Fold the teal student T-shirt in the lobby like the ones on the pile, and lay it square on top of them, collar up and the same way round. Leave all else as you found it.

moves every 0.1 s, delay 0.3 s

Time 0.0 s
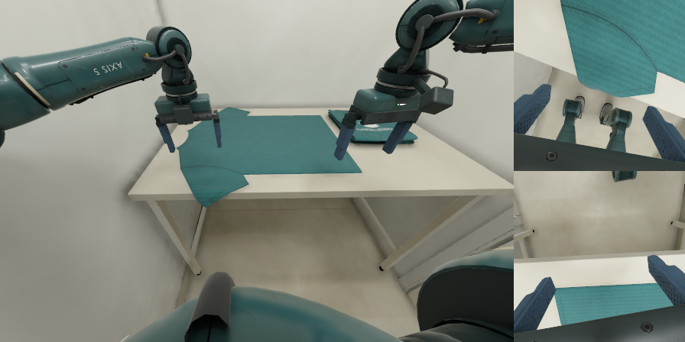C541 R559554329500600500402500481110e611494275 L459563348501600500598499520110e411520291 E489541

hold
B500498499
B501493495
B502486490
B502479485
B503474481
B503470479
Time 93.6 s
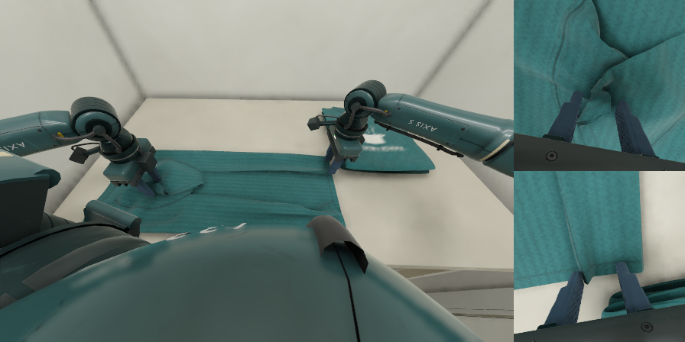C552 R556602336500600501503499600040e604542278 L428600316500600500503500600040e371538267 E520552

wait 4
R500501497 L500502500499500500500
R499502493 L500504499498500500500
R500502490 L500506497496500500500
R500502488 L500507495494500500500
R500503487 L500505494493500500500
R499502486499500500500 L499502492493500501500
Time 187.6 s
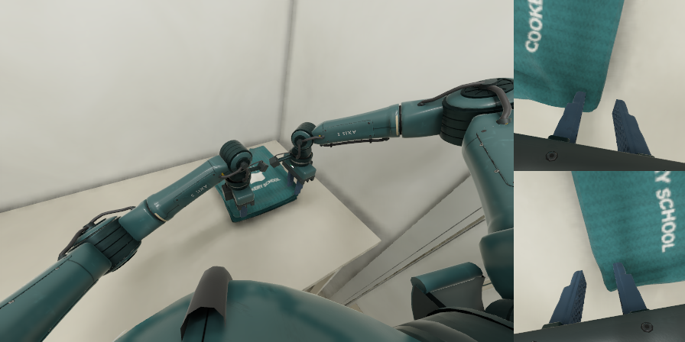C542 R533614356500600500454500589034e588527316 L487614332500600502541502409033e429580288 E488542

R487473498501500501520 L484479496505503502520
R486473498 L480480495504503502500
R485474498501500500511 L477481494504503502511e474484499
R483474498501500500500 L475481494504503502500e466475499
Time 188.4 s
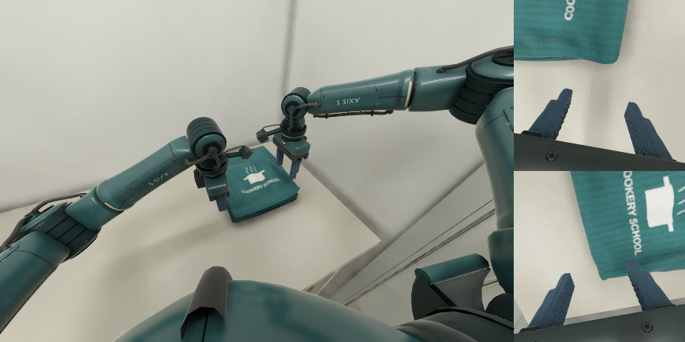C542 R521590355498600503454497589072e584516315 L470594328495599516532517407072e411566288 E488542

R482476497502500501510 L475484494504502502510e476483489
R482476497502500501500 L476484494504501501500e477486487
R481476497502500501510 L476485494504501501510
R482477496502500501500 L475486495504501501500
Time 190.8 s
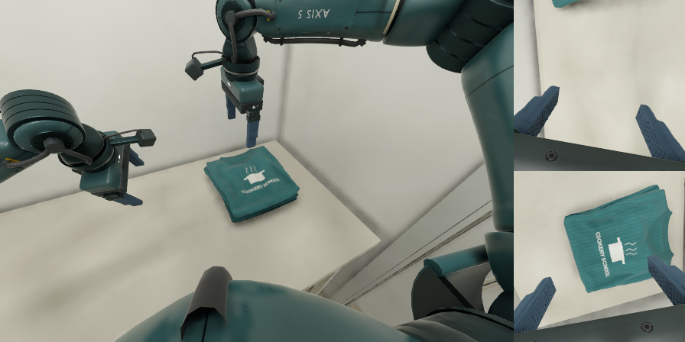C542 R489553348492599515455483588110e564499313 L427576326492591540524541412083e377553261 E488542

L499522529502498498490
L499522530502499497500
L500523529502499497490e508508508
L501523529503498498500e509506510
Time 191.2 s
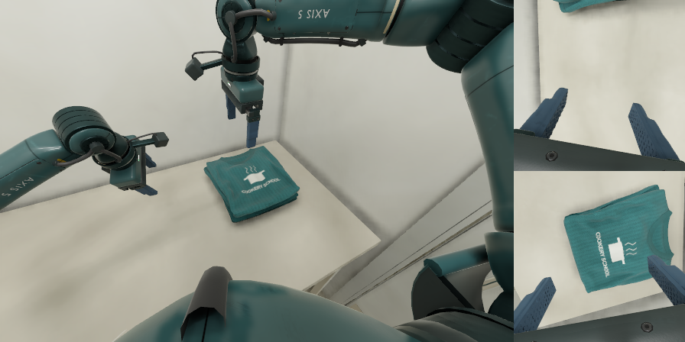C542 R489553348492599515455483588110e564499313 L427586339494590542528542414065e380557264 E488542

L501522529503498498489e510508510
L501522528502499497500
L502523528502499497490
L502524528502498497500
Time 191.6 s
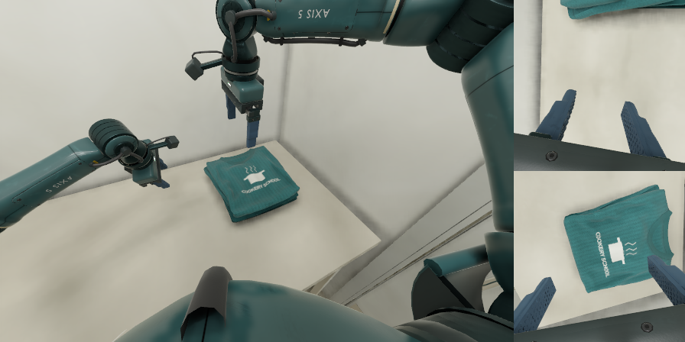C542 R489552348492599515455483588110e564499313 L427596352496589545531544416046e384561268 E488542

L503524528502498497490
L503523528502499497500
L503524528502499497490
L504524528502498497500
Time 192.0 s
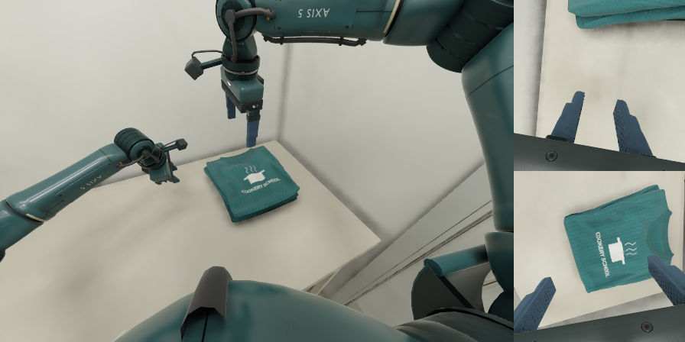C542 R489552348492599515455483588110e564499313 L427607364499589546535544417027e391565274 E488542

L506524527503498497496
L507525526
L507525524502499498500
L508524523
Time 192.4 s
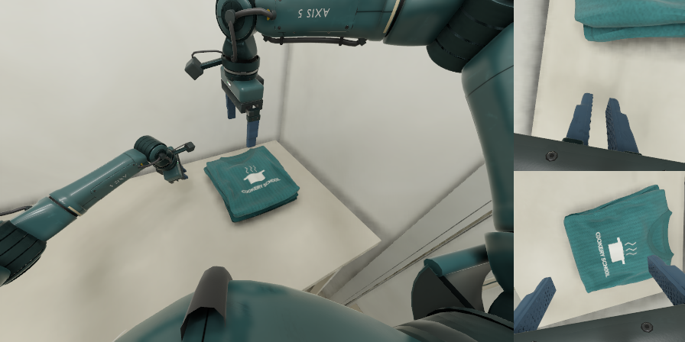C542 R489552348492599515455483588110e564499313 L429617375502587549539544419014e399569279 E488542

L509522520
L508517516
L506511510
L503505505
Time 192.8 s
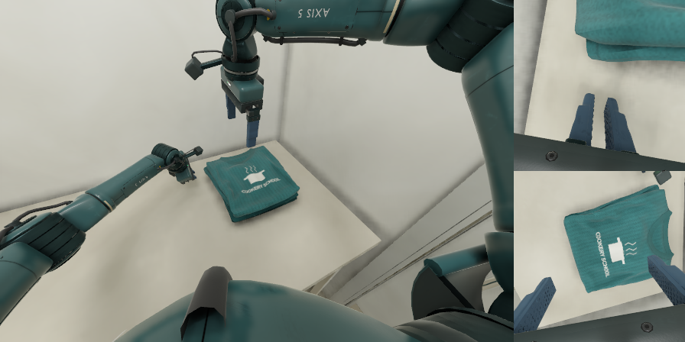C542 R489552348492599515455483588110e564499313 L432629385503587550540544420014e411571286 E488542

hold
hold
hold
hold
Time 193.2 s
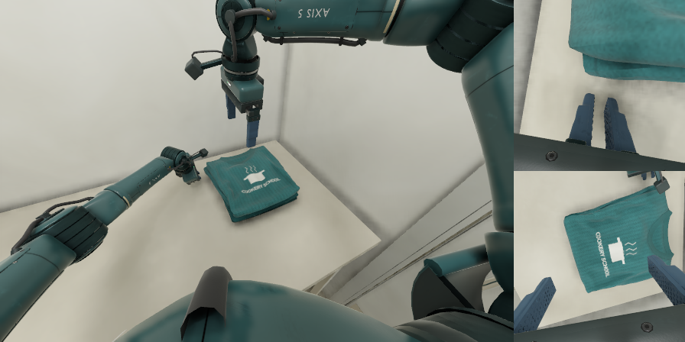C542 R489552348492599515455483588110e564499313 L434632388503587550540545420014e416572288 E488542

L502500501
L503499501
L504499502
L505499502
L505499503
L505499503
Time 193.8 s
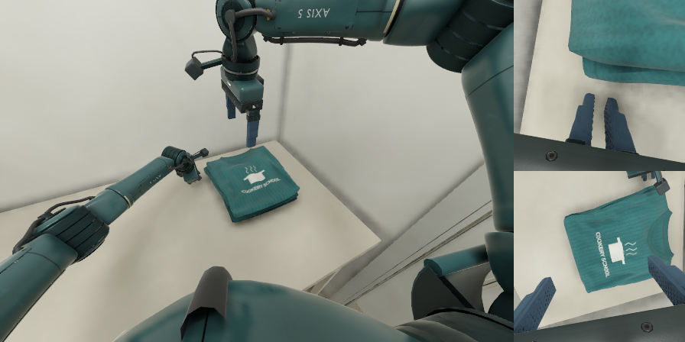C542 R489552348492599515455483588110e564499313 L434631388503587550540545420014e417571288 E488542

L505499503
L505499502
L505499502
L505499503
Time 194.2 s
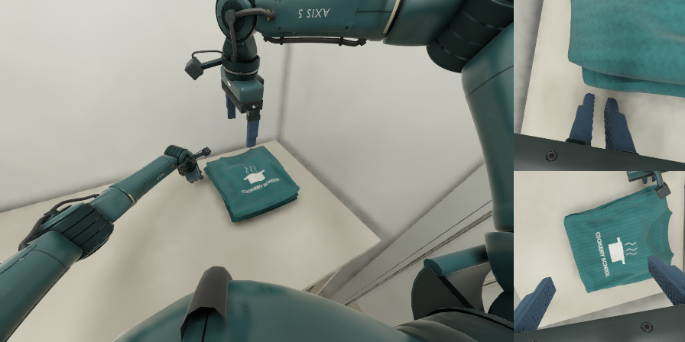C542 R489552348492599515455483588110e564499313 L437631389503587550540545420014e420571290 E488542

L506499503
L506499502
L505499502
L505499503500500499500
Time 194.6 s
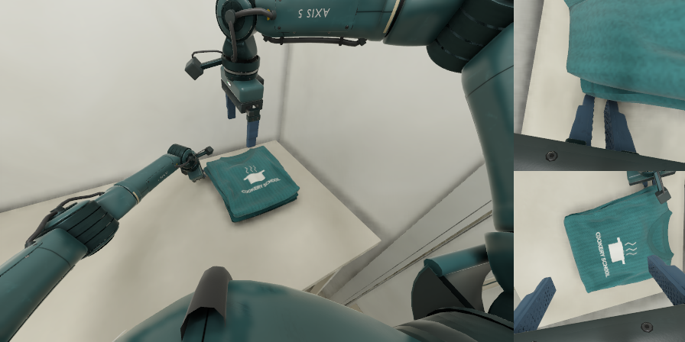C542 R489552348492599515455483588110e564499313 L439631390503587550540545420014e422570291 E488542

L505500503
L505500502
L505499502
L506498503
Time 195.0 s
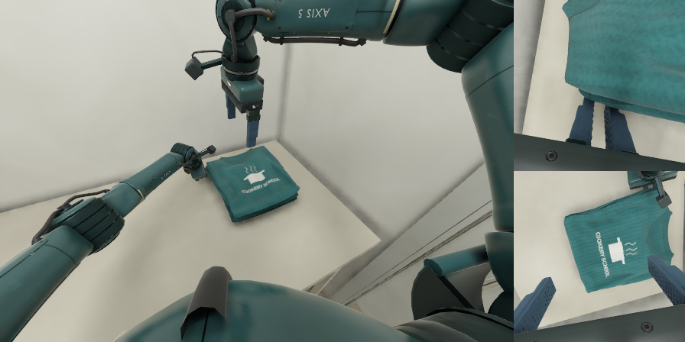C542 R489552348492599515455483588110e564499313 L441630391503587550540545420014e424569292 E488542

L506499503
L505499502
L504499502
hold
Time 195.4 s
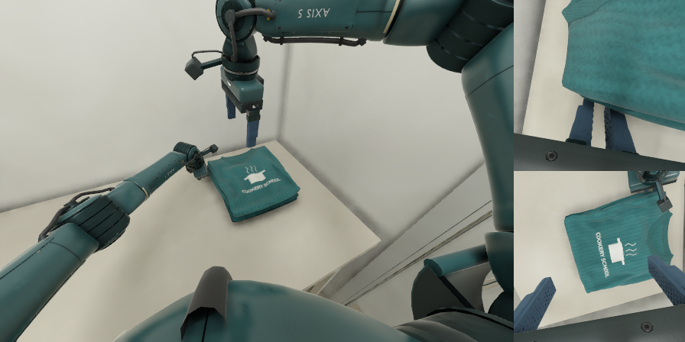C542 R489552348492599515455483588110e564499313 L443630392504587550541544420014e426569293 E488542

hold
hold
L496499497
L490498492
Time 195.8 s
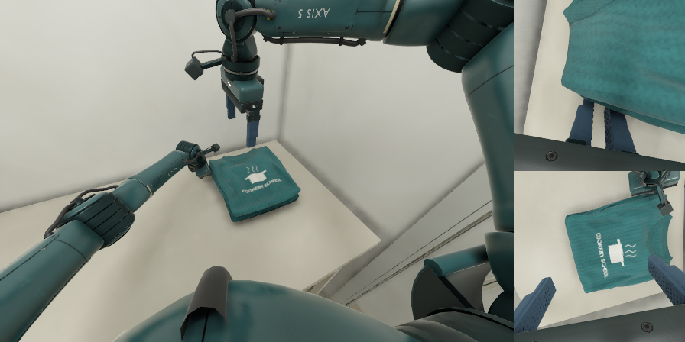C542 R489552348492599515455483588110e564499313 L445630393504587550541544420014e428568293 E488542

L483496486
L479493482
L479491479500500501500
L481488478500501501511
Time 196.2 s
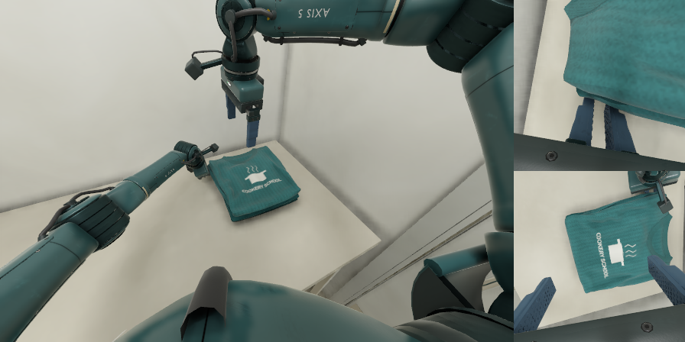C542 R489552348492599515455483588110e564499313 L443629392504587550541544420014e424569292 E488542

L485485478499501501500
L488482477498501502518
L491479476498501503500
L493477475498501502515
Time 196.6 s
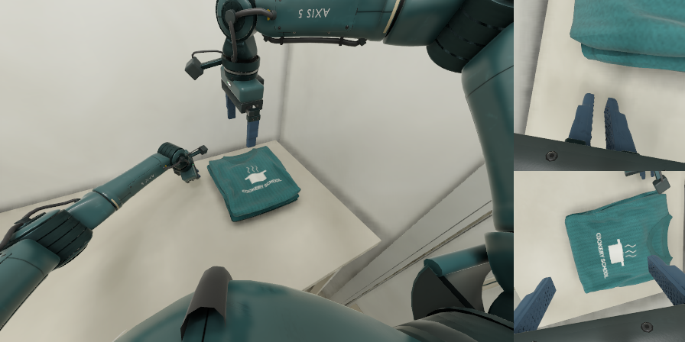C542 R489552348492599515455483588110e564499313 L433624382503586550540545420023e405571283 E488542

L494475475499501502500
L495474474499502502515
L496474474498502502500e481487489
L496475473498501502515
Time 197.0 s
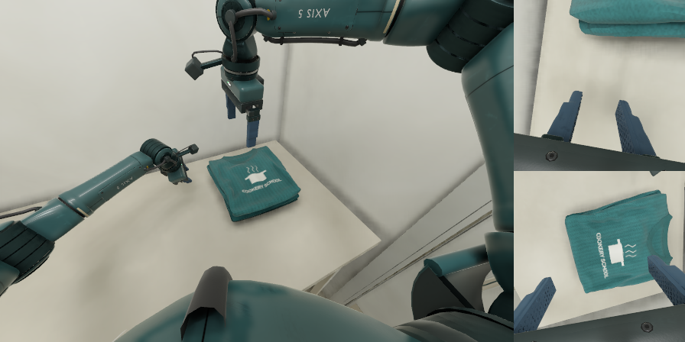C542 R489552348492599515455483588110e564499313 L430615371500587548537545419048e395569276 E488542

L496475473498501503500
L496476473498501503515
L496477474498501502500
L496478474498502502515
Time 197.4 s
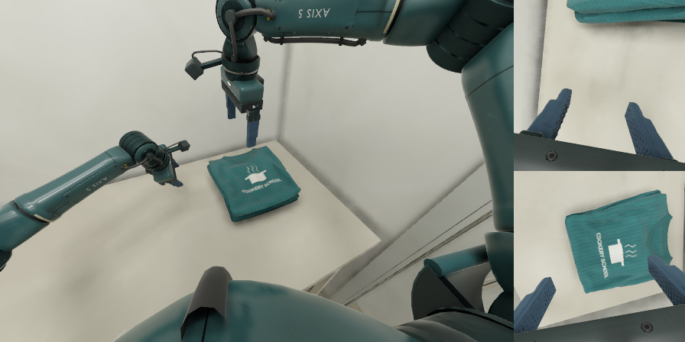C542 R489552348492599515455483588110e564499313 L428603359498588547534545417072e387564271 E488542

L496478474498502503500
L495479473498502503515
L496479472497502502500
L497479472497501502506
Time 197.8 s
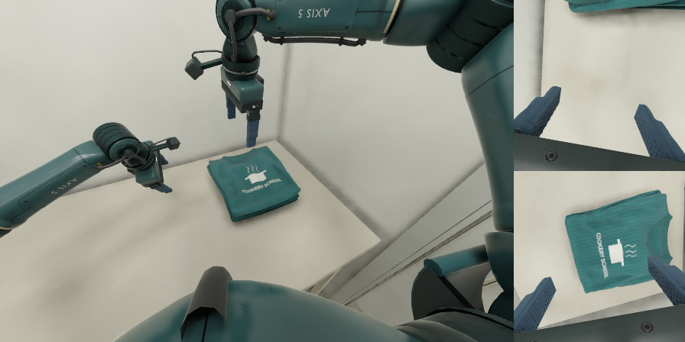C542 R489552348492599515455483588110e564499313 L426593348496589545530544415096e382560265 E488542

L497479473498501503500
L497481473498502503500
L497481473498502502500
L497483475498501502500
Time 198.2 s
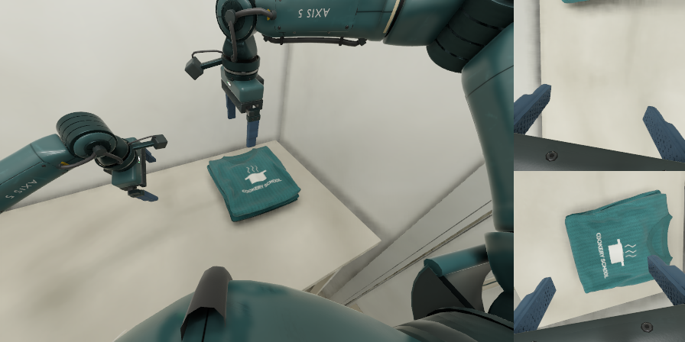C542 R489552348492599515455483588110e564499313 L424584335493590543526543414110e377555260 E488542

L498487481498501502500
L499491488
L500496494
hold
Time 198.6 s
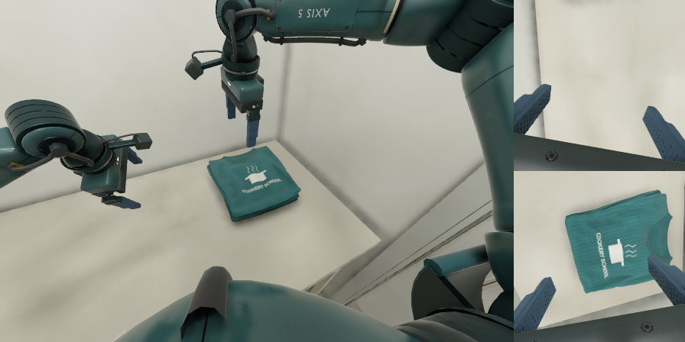C542 R489552348492599515455483588110e564499313 L423576324491591541523542412110e374552256 E488542

hold
hold
hold
hold
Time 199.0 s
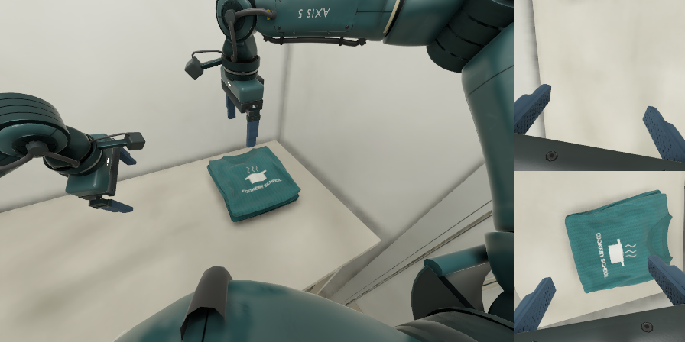C542 R489552348492599515455483588110e564499313 L423575322491591540522541412110e374551256 E488542

hold
hold
hold
hold
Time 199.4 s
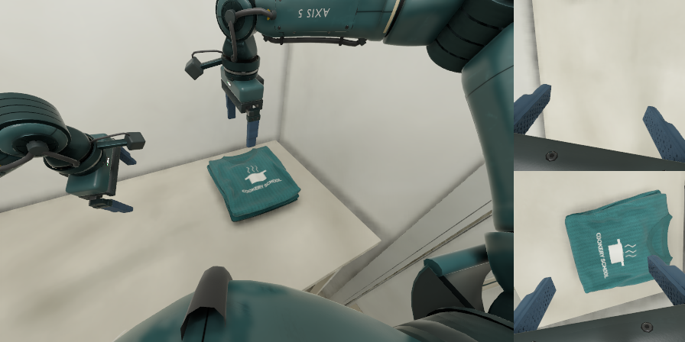C542 R489552348492599515455483588110e564499313 L423575322491591540522541412110e374551256 E488542

hold
hold
hold
hold
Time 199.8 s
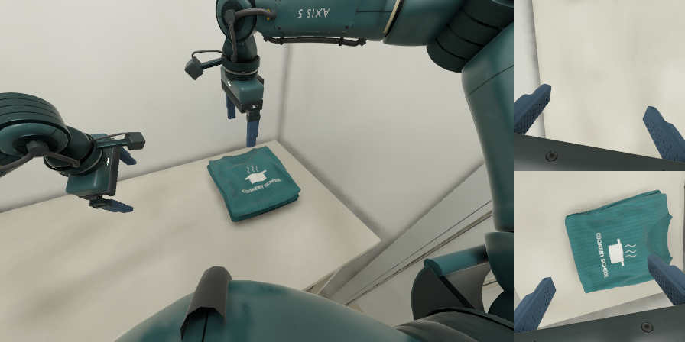C542 R489552348492599515455483588110e564499313 L423575322491591540522541412110e374551256 E488542

done
